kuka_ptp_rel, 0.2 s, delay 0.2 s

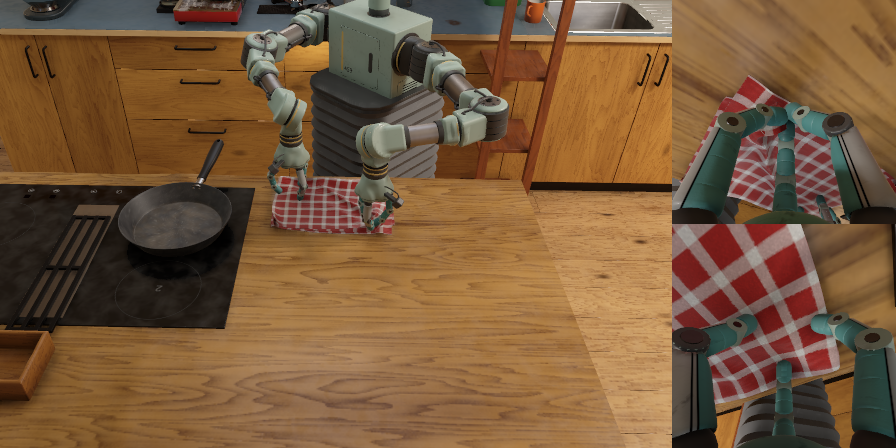R joints 96 -12 -104 63 -107 95 -33, 501 145 18, 0 -1 -100, -21 -98 1, 60, tips 0 -38 147, 33 19 147, -33 19 147. L joints 96 66 -99 100 -121 105 22, 467 415 34, 0 0 -100, 93 37 0, 2, tips 0 10 148, 4 -2 142, -12 -4 149. Torso joints 371. Camera 1378 1223 980, -55 -57 -62, -72 69 1

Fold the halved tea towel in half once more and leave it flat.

R: GRIP(60.4)
L: GRIP(0.0)
